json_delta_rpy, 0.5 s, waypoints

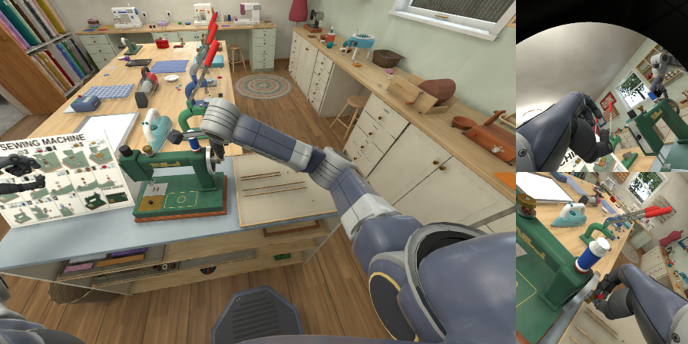R 541 27 225, 6 -1 -100, 99 12 5, 2, tips 15 38 124, 24 56 125, 6 56 125, -10 43 56, -22 42 51. L 516 486 272, 46 -79 -41, -23 34 -91, 12, tips 17 -28 106, 17 -66 108, 6 -43 74, -10 -40 66, -21 -39 59. Base. Head -11 50. Camera 110 -12 624, 63 -13 -77, -20 -98 0

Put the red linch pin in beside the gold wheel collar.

{"right": {"position": {"x": 0.0, "y": -0.2, "z": -2.3}, "rotation": {"roll": -0.1, "pitch": 0.0, "yaw": 0.0}, "grip": 0.00, "thumb": {"thumb_x": 1.6, "thumb_y": 14.0, "thumb_z": -5.0}, "index": {"index_x": -2.2, "index_y": -8.8, "index_z": -3.5}, "middle": {"middle_x": -0.2, "middle_y": -7.7, "middle_z": -3.9}, "ring": {"ring_x": -0.2, "ring_y": -0.2, "ring_z": -0.1}, "little": {"little_x": 0.4, "little_y": 0.0, "little_z": -0.1}}, "left": {"position": {"x": -0.1, "y": -0.3, "z": 0.0}, "thumb": {"thumb_x": -0.4, "thumb_y": 0.1, "thumb_z": 0.0}, "index": {"index_x": 0.0, "index_y": 0.1, "index_z": -0.1}, "middle": {"middle_x": 0.0, "middle_y": -0.5, "middle_z": -0.7}, "ring": {"ring_x": 0.0, "ring_y": 0.0, "ring_z": 0.1}, "little": {"little_x": 0.2, "little_y": 0.0, "little_z": -0.6}}}
